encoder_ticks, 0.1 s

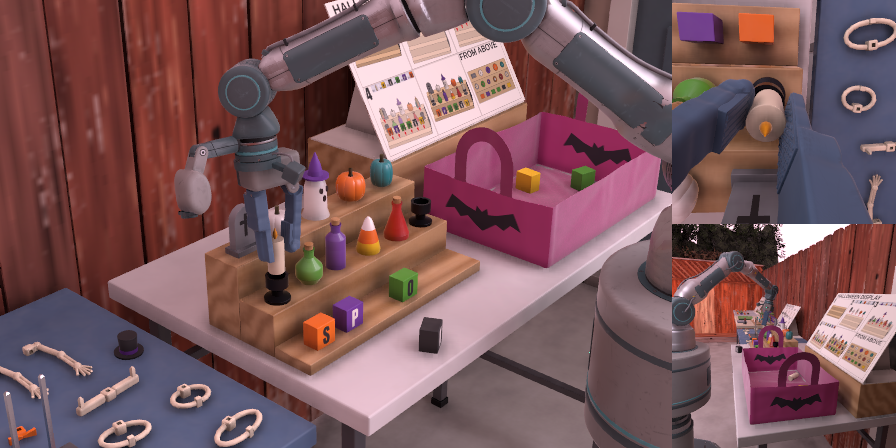R joints -34 45 71 9 69 50, 550 388 163, -16 6 -98, 34 94 0, 24. Torso joints 99. Base. Camera -345 1408 861, 54 -72 -43, -80 -60 -1
1665,2564,2859,2146,2837,2618,24,99,0,0,2048

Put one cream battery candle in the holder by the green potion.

1667,2565,2860,2146,2836,2616,13,99,0,0,2048
